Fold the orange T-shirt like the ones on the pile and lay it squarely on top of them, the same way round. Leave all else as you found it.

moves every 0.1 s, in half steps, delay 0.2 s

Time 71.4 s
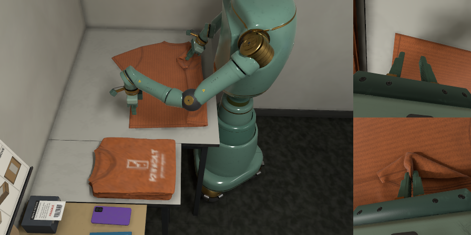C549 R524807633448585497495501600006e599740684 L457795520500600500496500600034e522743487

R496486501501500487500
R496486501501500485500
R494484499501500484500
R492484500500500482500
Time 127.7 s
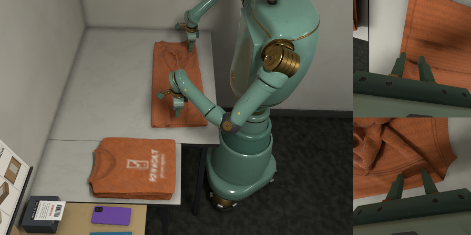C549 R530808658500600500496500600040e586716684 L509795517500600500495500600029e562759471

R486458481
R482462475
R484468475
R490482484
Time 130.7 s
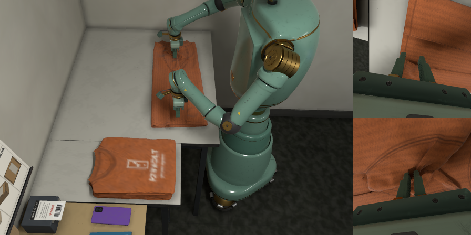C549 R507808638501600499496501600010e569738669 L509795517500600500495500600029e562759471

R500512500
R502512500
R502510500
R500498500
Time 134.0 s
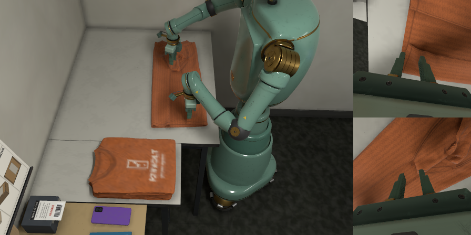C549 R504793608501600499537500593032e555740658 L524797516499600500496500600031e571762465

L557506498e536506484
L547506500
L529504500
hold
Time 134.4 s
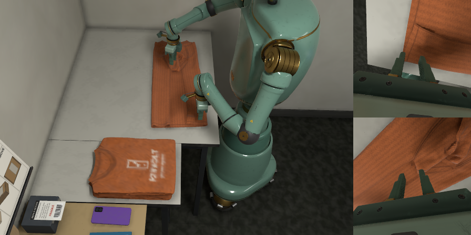C549 R504793608501600499537500593032e555740658 L536799516499600500496500600031e580764461

hold
hold
hold
L499500504 B500500502
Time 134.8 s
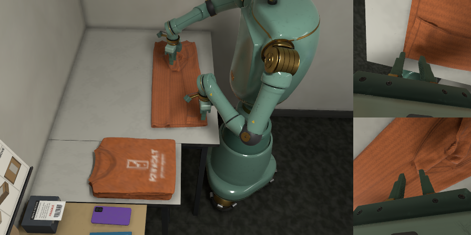C549 R504793608501600499537500593032e555740658 L539799516500600500496500600031e582764460

L497500507500502500500 B500501504
L498500509 B500502506
L496500511500504500500 B500502508
L495498515500504500500 B500502510
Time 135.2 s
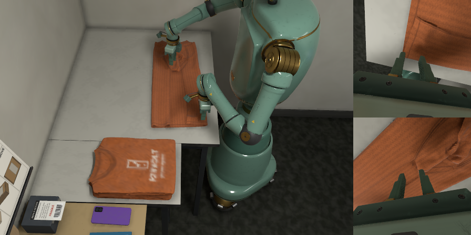C549 R504793607501600499536500593032e554740658 L539799516500600500496500600031e582764461

R500500500 L494498520500504500500 B500503512
L494500520500506500500 B500504513
L494500522500508500500 B499504515
L493498526500506500500 B499504517
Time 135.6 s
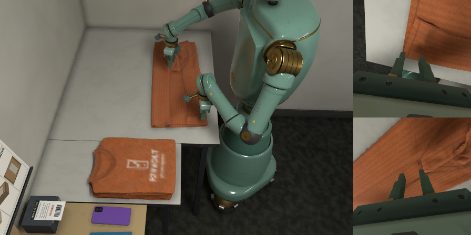C549 R502793602501600499533500594032e551740655 L538799516500600500496500600031e583765461

L492498528500506500500 B500504518
L490500531500508500500 B500505520
L490500531500508502500e490506529 B500505521
L490498531500508502500e490506531 B499506522
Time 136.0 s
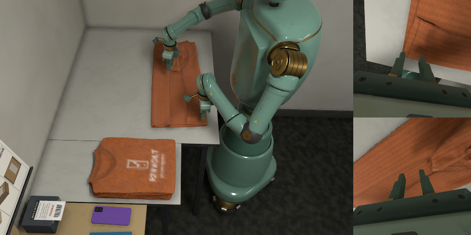C549 R500793594501600499528500596032e546740650 L539799517500600499496501600031e584765463

L491498535500510500500 B499506522
L491498535500510500500 B500506523
L489500535500510500500 B500506524
L487500535502510500500 B499506524
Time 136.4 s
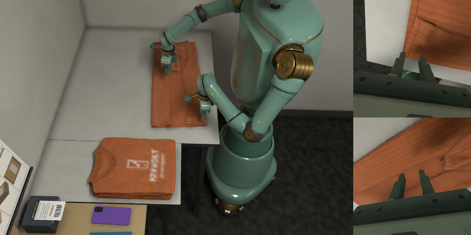C549 R498793584501600500522500598032e540740643 L539799517500600499496501600031e586766465

L489498537500510500500 B499506524
L491498537500510502500 B500506524
L489498537500508502500 B500506524
L487500535500508500500 B499506524
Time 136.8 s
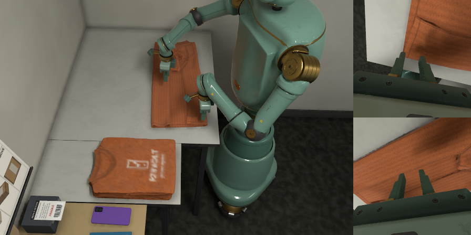C549 R496793574501600500514500599032e534740635 L539799517500600499497501600031e588765467

L489498533500510500500 B499506523
L493498534502510500500 B500505522
L491498533502508500500 B500505521
L490500529500508502500 B500505520
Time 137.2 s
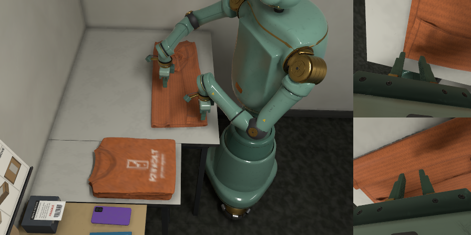C549 R495793563501600500507500600032e528740627 L539799516500600499496501600031e590764468

L492498528500508502500 B500505519
L493498526500506500500 B499504518
L493498526500506500500 B499504516
L494500522500506500500 B500504514
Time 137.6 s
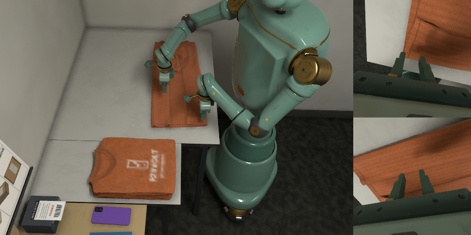C549 R494793554501600500501500600032e524740620 L539799516500600500496500600031e592763469

L494500518500504500500 B500503513
L495500515500504500500 B500503511
L497498515500504502500 B500502509
L498498511 B500502507
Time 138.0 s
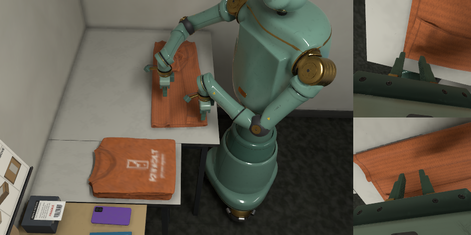C549 R494793547501600500497500600032e521740614 L539799516500600499496501600031e593762471

L497498507500502500500 B500501505
L499500504 B500501503
hold
hold
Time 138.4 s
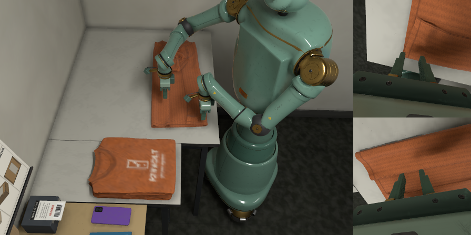C549 R495793544501600500495500600032e520740611 L539799516500600499496500600031e594762471

R490500480
R477500458
R470504445498498500500
R469506439498498502500
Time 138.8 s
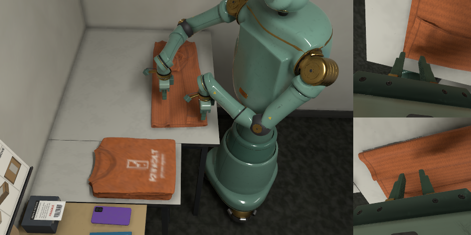C549 R493793541501600500495500600032e519741609 L539799516500600499496501600031e594762471

R470508437
R474510436
R477516438
R479518439
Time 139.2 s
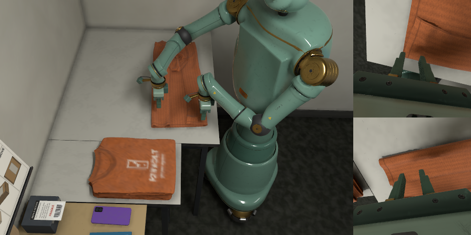C549 R487795528501600499494501600032e516742595 L539799516500600499496501600031e594762471

R484520442
R489520449
R493512469
hold
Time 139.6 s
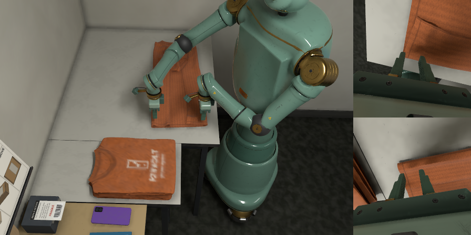C549 R483799516501600500494501600032e516743581 L539799516500600499496501600031e594762471

hold
hold
R504510501500500500500 L498510500
R505522505 L496520501500498500500
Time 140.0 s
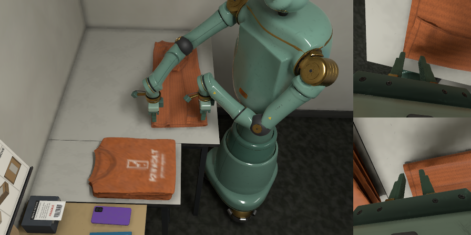C549 R482800513501600499494501600032e516743576 L539799516500600499496501600031e594762471

R506528507 L494528501
R506528507 L495530503
R507528505 L497528503
R505524505 L496524501
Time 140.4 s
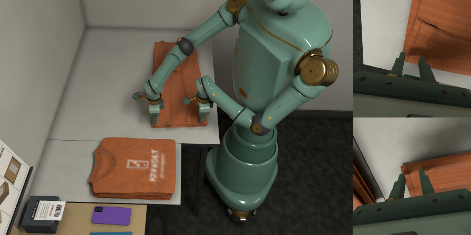C549 R483805514501600499494501600032e517744577 L538804516500600499495501600031e594762471

R505514503 L498514500
hold
hold
hold
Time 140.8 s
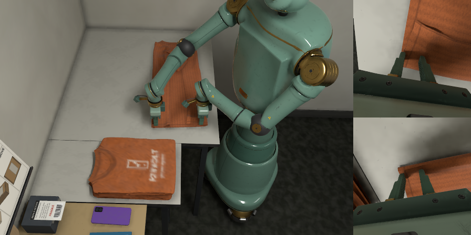C549 R484810515501600499494501600032e519746577 L537808517500600499495501600031e594762471

L500500500
hold
R500502500 L500502500
R500504500 L500504500
R500506500 L500504500
R500506500 L500504500
R502506502 L502504500
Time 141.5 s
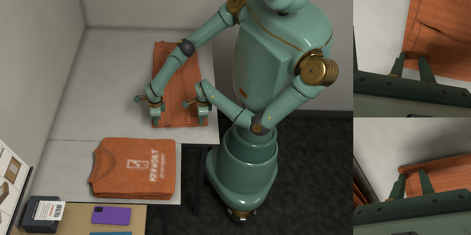C549 R484810515501600499494501600032e519746577 L537809517500600499495501600031e594762471

L502506500
R500504500 L500506500
L500506500
hold
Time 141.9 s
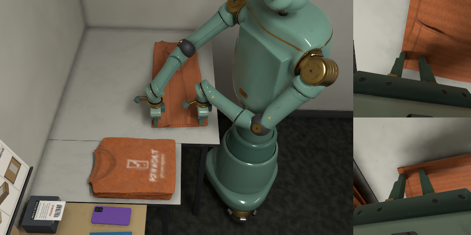C549 R484811515501600499494501600032e519746577 L537810517500600499495500600031e594762471

R500504500 L500504500
hold
hold
R500502502500500500497 L500504500500500500496
R500504502 L500504502
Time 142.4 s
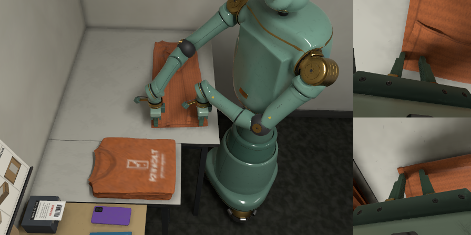C549 R484811515501600499494501600032e519746576 L537811517500600499495501600031e594762471

R499504504500500500492 L501504504502500500496
R499504504 L501504504
R499504506500500500496 L501504506500500500496
R499504506
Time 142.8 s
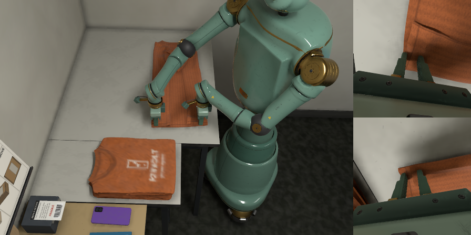C549 R484811515500600499494501600024e519747577 L537811517500600500495500600024e594762471

R499506506502500500496 L501504506500500500495
R500506508 L501504506
R502504508502500500496 L501504506502500500496
R500506508 L501504506
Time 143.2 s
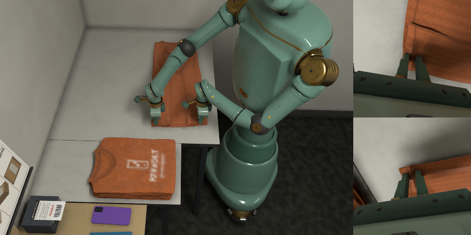C549 R484811516501600499494501600016e519747577 L537811518499600499495501600016e594762472

R500506508500500500497 L501504506500500500497
L501506506
R500506508500500500497 L501504506500500498497
R500506508 L501504506
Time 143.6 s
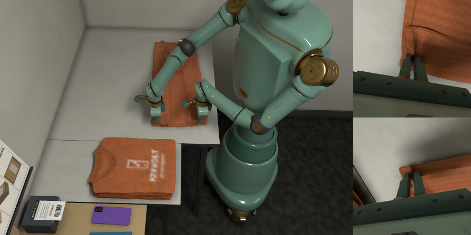C549 R484811516501600499494501600010e519747578 L537811518499600500495500600009e593762472

R500506508 L501504506
R500504508 L501504506
R500506508 L501504506
hold
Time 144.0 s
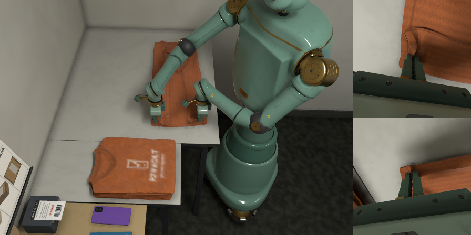C549 R484811517500600498494502600005e519747579 L537811519500600499495501600003e593762473

R499504506 L501506504
hold
R499506504
L502504502
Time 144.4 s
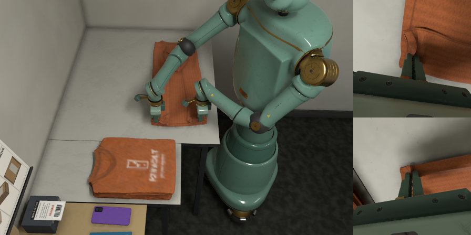C549 R484811518500600498494502600005e519747580 L537811520500600499495501600003e593762474

hold
R501506504502500500500 L500504502
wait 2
R499504504502500498505 L500502502502500500506
R499502504503500497510 L501498504502502502511
R500498502506500499500 L500496502
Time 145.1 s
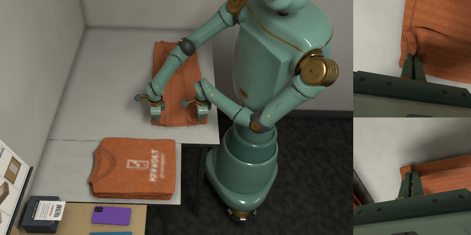C549 R484811518501600499494501600005e519747580 L537811520500600499495501600006e593762474

R500494500506500501522 L500492500504500499522
R501492504 L500490502
R499494506504500499500 L501494506504500501500
R499500506 L501500506
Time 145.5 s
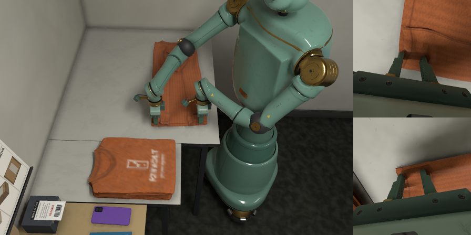C549 R484811518501600502494498600036e519746579 L536809520500600502495498600036e593762473

R500504502 L500504502
R502504502 L500504500
hold
hold
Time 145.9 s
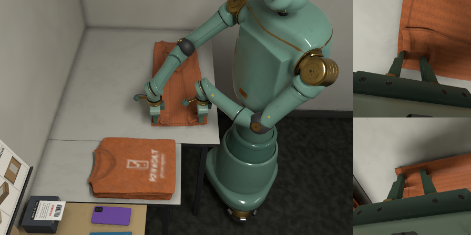C549 R483811519502600503494497600036e518746578 L537810521499600503495497600036e594762473

L502500500
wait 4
R500504500 L500502500
R500506500 L500506500
R500506502 L500508500
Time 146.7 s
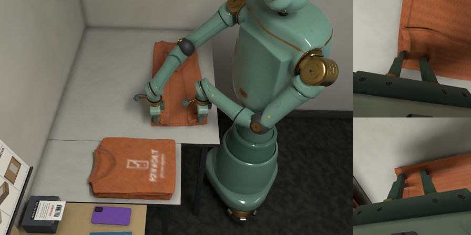C549 R484811519502600503494497600036e519746579 L537810521499600503495497600036e594762473

R500506502 L500508500
hold
hold
R500508502
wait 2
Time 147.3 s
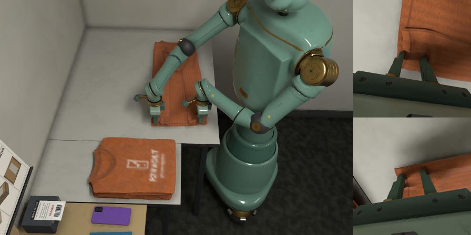C549 R484811519501600503494497600036e519746578 L537811521499600503495497600036e594762473

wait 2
R500496500502500502500 L502498500502500500500
R501486496504500501500 L501490496504500499500
R501486484504500501500 L501488485506498499500
R502492473504500501500 L501492475506498499500
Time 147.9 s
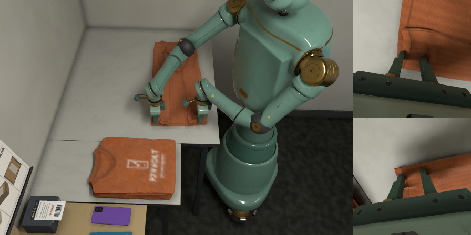C549 R484811519501600504494496600036e519746579 L537810521499600503495497600036e594762473

R503500475504500501500 L501500477504500499500
R501506484 L501506485
R501508494 L501508494
R500508502 L502510498
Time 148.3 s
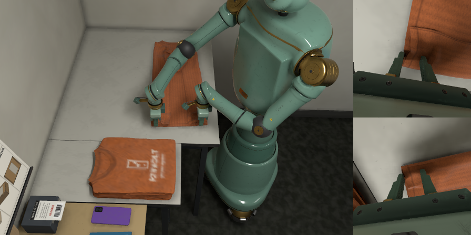C549 R484810514500600507494493600036e518745573 L537809516500600507495493600036e595762469

R502506502
hold
L500500500
hold
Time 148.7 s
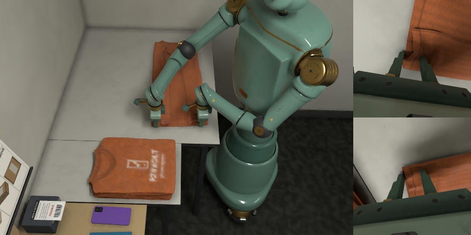C549 R484811514500600507494493600036e519745572 L537811516500600507495493600036e596763469

hold
R500502500 L500502500
R500504500 L500504500
R500504500 L500504500
L500504500
hold
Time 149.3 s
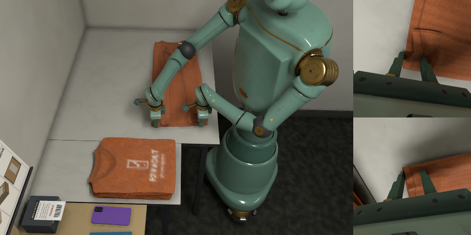C549 R484811514500600507494493600036e519745572 L537811516500600507495493600036e596763469

R500506502502500500495 L500504500500500500495
hold
R501504504500500500496 L500506502500500500492
R501504506 L501504504
R499504506502500500495 L501504504500500500496
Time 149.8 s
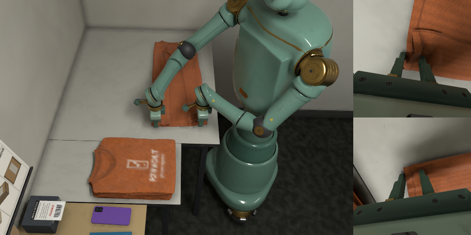C549 R484811514500600507494493600031e519745571 L537811516500600507495493600031e595763469

R500504508 L501504504
R500506508500500500495 L501504504500500500495
R500506508500500500500
R500504508502500500495 L501504504500500500496
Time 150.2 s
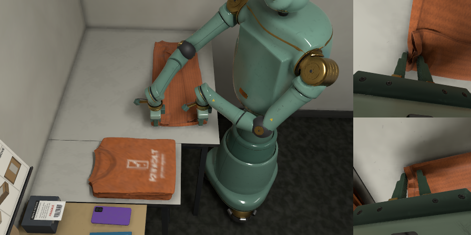C549 R484812515500600507494493600023e519746572 L537811517500600507495493600023e595763469

L501504506
R499504506500500500496 L501504504500500500495
R500506508 L501506506
R500506508502500500497 L501504506498500500497
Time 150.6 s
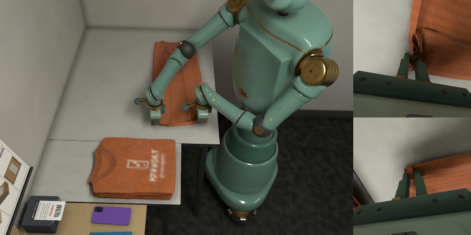C549 R484812515501600507494493600010e519746573 L537811518499600508495492600010e595763470

R500504508 L501504506
R500504508 L501504506
R500506508500500500500 L501504506
L501504506
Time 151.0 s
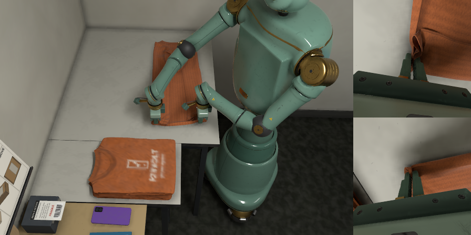C549 R484812516501600507494493600005e519746574 L537811518499600507495493600007e595763470

R501506506
hold
hold
R501504504 L501506504
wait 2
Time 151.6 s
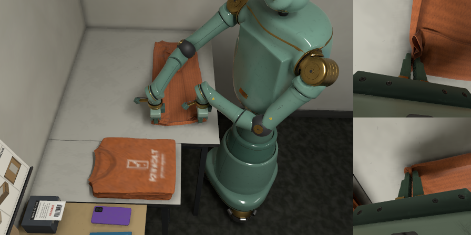C549 R484812517500600507494493600005e519746575 L537811519499600507495493600007e595763471

L502506502
hold
R501502504 L502502502
R500488502498500500500 L502490500498500498500
R500474500496500499500 L502474498496500499500
R499460496494500499495 L503460493494500499500
R500454490494500499500 L504454489494500499500
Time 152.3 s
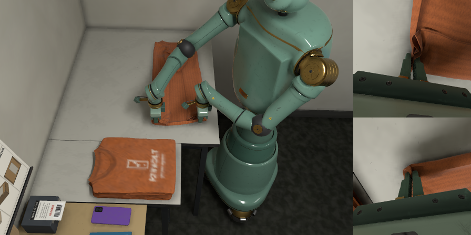C549 R484810517500600506494494600005e519746575 L537809519500600506495494600007e595763471

R501454485496500501500 L501454485
R501458484496500501500 L500458482496500499500
R500460480496500499500 L500462480494500499500
R500466482 L500468482e486490483
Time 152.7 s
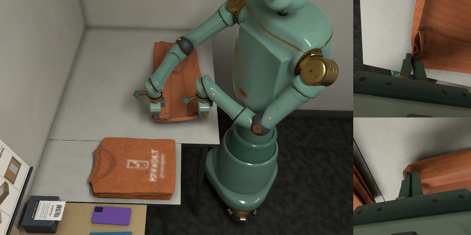C549 R484801515500600502494498600003e517744578 L537800516500600503495497600007e594762471

R501480487498500498500 L502480489e488490482
R501492494498500500500
R500498500
hold
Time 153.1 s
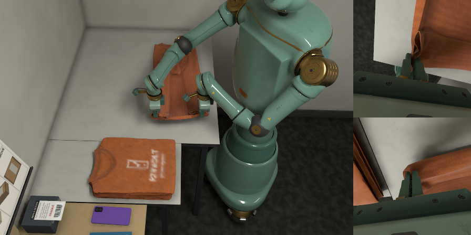C549 R484795512501600500494500600003e515742576 L537794513500600500495500600007e592760468

hold
hold
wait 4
R501486487 L500486492498498500500e488490480
R501472475 L502472481e477478458
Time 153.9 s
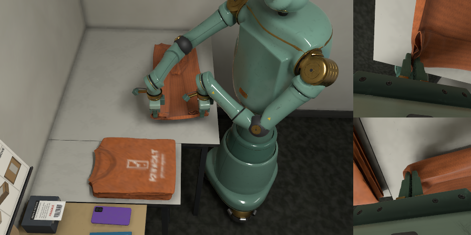C549 R484795512501600500494500600003e515742576 L537794513500600500495500600007e592760468

R500466469 L502464473e472470445
R501466467 L504462469e471464439
R501464467 L501462467e470458437
R502460463 L501462465e473452438
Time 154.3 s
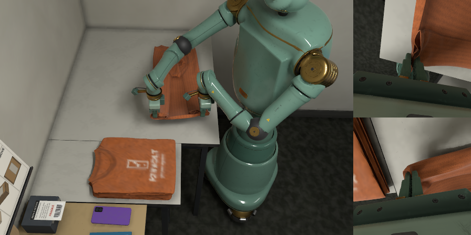C549 R484789507501600500494500600003e514740572 L537789509499600500494500600007e588756461

R504460460 L502460461e474446436
R503460458 L501460457e481448439
R504460450 L502462451e495460446
R503462446 L503464444
